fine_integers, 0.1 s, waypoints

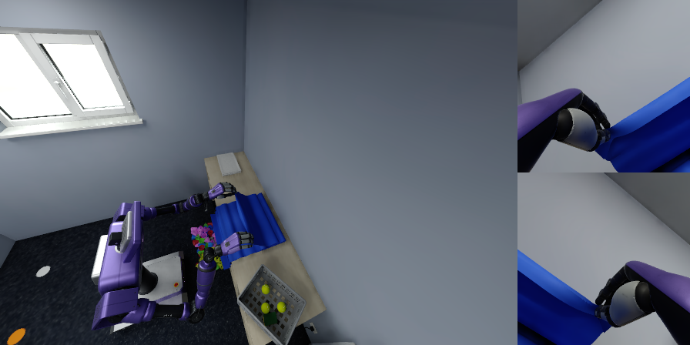R 1026 -218 1047, 87 1 -49, 49 -1 87, 3, tips 27 71 218, 38 99 221, 7 100 219, -22 92 213, -48 95 191. L 1027 271 1045, 87 0 -49, -49 -1 -87, 0, tips 27 -84 214, 37 -112 219, 7 -108 220, -22 -106 213, -48 -109 191. Camera 765 -797 2450, 31 64 -70, 93 -37 8
102555,-21791,104662,15846,15765,9373,258,2712,7107,21772,3810,9945,22132,722,10025,21865,-2179,9182,21269,-4772,9543,19062,102658,27093,104541,-15874,15746,-9296,36,2659,-8383,21440,3746,-11233,21917,671,-10846,21979,-2224,-10569,21267,-4786,-10938,19121

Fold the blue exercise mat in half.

94013,-21618,99662,16044,15998,8951,0,2922,9919,20705,3565,7727,21312,750,9436,21597,-2180,9191,21269,-4773,9548,19063,94115,27266,99541,-15959,15776,-9124,96,2957,-10203,20660,3633,-9973,21557,711,-9997,21641,-2224,-10572,21267,-4787,-10941,19121
